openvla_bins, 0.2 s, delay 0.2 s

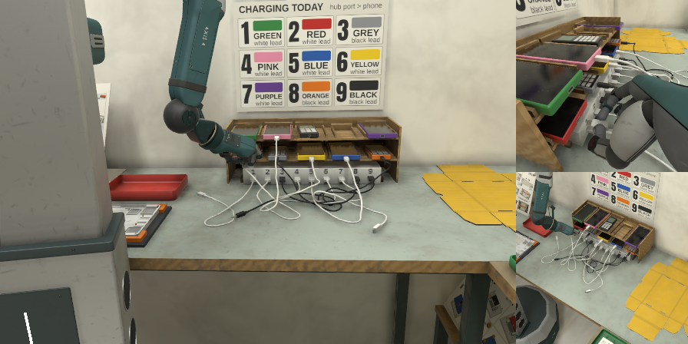R -38 -20 1089, 6 52 85, 99 4 -9, 1, tips 17 36 107, 21 57 109, 6 45 62. Base. Camera 1178, -3 -96 -29

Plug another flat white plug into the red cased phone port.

129 126 131 127 127 126 0 128 128 128 128 128 128 128 128 128 128 128 128
